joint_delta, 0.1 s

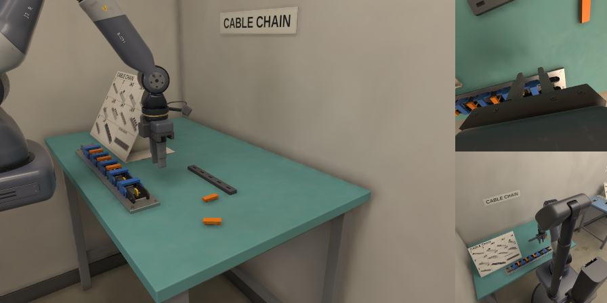R joints 11 41 106 1 33 -12, 426 -69 86, 0 1 -100, 0 -100 -1, 31. Torso joints 538. Base. Camera 74 -864 414, 56 76 -33, 81 -59 1

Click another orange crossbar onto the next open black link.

R557532426493540448500 B500500500
